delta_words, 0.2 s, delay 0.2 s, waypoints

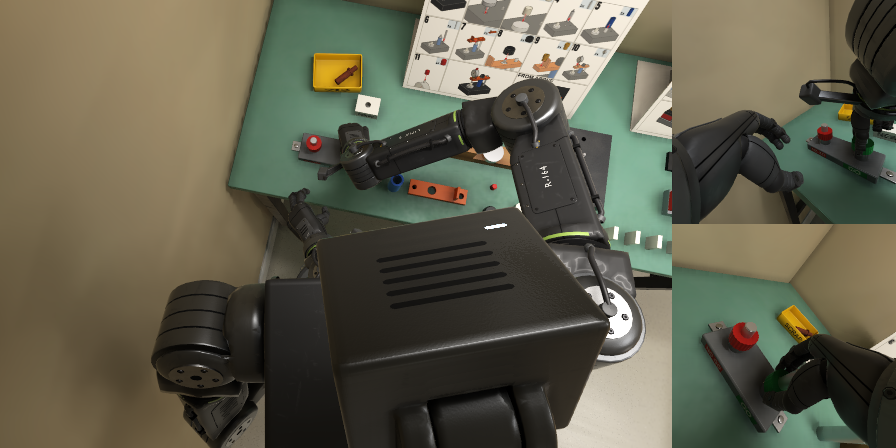R 24 948 318, -1 100 0, -13 0 99, 28, tips 16 16 105, 19 55 105, 5 57 104, -8 36 47, -19 35 43. L -45 885 177, 17 82 55, 78 23 -58, 39, tips 12 -13 104, 20 -66 105, 5 -65 105, -9 -34 56, -18 -33 50. Base. Camera 1004, 0 99 15, 100 0 0

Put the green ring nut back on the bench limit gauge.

R right 1 down 1 near 2 cw 18 tipright 1 close 15t499514497i500496499m500497499r500500501l501498501 L left 1 open 1t500501500r500500499l501500499 B500499500
